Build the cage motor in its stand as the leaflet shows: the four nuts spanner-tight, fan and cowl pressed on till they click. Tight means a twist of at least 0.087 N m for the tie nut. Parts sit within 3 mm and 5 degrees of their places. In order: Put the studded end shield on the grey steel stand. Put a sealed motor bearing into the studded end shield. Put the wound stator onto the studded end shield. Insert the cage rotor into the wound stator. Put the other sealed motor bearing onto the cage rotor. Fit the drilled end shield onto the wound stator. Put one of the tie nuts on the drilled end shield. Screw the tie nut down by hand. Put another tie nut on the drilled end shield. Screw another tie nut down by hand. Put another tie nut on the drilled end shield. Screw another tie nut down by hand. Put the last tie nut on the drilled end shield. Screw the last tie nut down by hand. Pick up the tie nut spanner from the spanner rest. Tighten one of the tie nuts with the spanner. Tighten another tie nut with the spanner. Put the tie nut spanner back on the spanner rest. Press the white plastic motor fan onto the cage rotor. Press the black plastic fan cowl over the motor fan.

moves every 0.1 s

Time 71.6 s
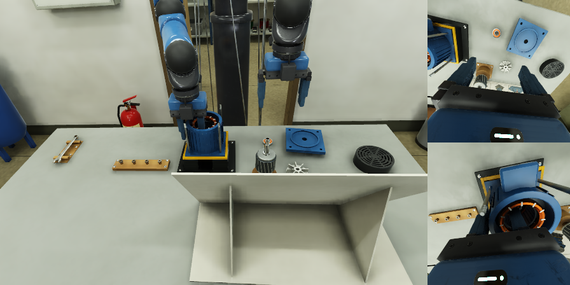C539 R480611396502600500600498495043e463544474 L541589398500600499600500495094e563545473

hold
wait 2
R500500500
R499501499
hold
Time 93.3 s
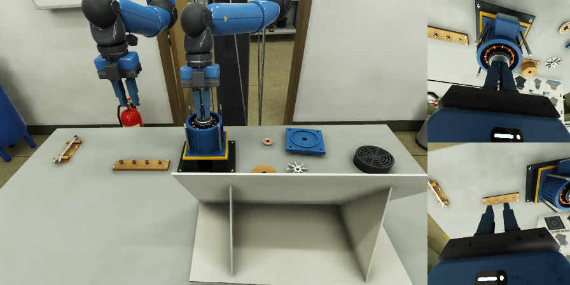C539 R439584402501600500600499496023e456545478 L489593394499596474600500495011e545541466

L500500501
L500501501
L500502501
L500501501
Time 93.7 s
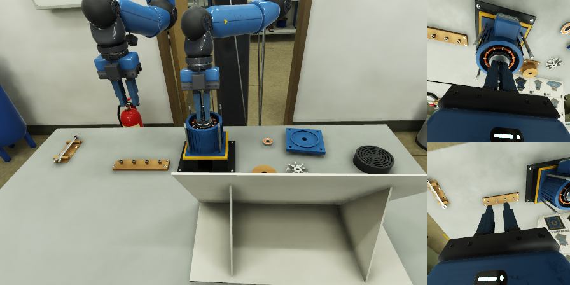C539 R439584402501600500600499496023e456545478 L489595394499596474600500495011e545541467

L500500501
hold
hold
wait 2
L500498501
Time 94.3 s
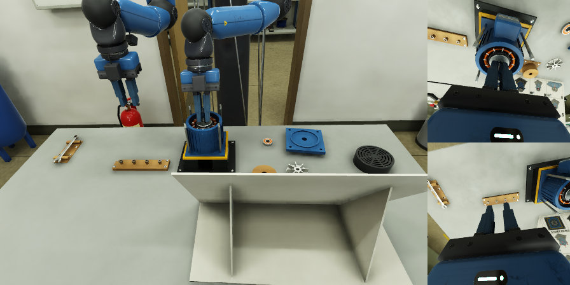C539 R439584402501600500600499496023e456545478 L489596394499596474600500495011e545541467

L500499501
L501500501
L501500501
L500501501
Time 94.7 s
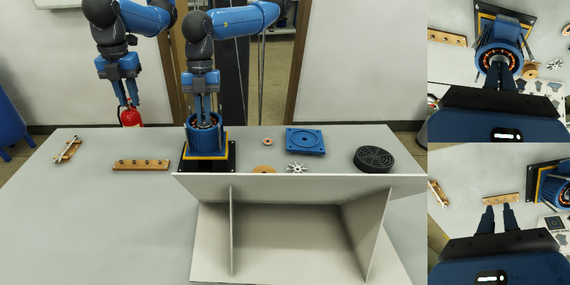C539 R439584402501600500600499496023e456545478 L489597394499596474600500495011e545541467

L500501501
hold
L500498501
L500499501
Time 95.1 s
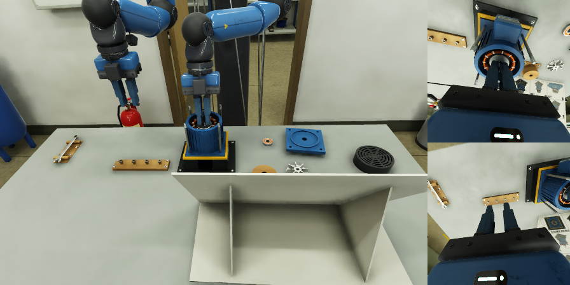C539 R439584402501600500600499496023e456545478 L489598394499596474600500495011e545541467

L500498501
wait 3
L500498501
L500499501
hold
